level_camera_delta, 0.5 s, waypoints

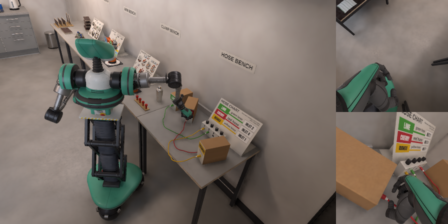R 231 1180 1535, -3 98 19, 96 9 -28, 12, tips 16 28 107, 18 65 108, 7 43 68, -10 42 59, -22 40 54. L -693 1122 1637, 48 78 40, 81 -57 15, 14, tips 17 -27 107, 17 -67 108, 7 -44 74, -10 -40 66, -22 -39 59. Base. Camera 1259, 3 59 81, 100 -6 0

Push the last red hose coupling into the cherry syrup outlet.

R452414444500483500537t501474517i497526517m499501506r500497505l500500503 L500500500500500500499i500501500m500500499r500500500l501499499 B500500500
